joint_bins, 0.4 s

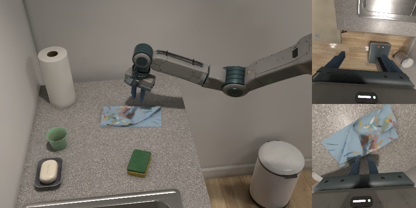R joints 40 26 66 19 -101 -73, 693 -505 64, 13 -6 -99, 87 -47 14, 23. L joints -19 143 123 129 -46 26, 451 378 298, 0 0 -100, 0 -100 0, 110. Torso joints 852. Camera 742 598 987, -8 -75 -66, -99 12 -1

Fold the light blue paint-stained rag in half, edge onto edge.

140 120 92 121 131 64 54 128 128 128 128 128 128 255 128
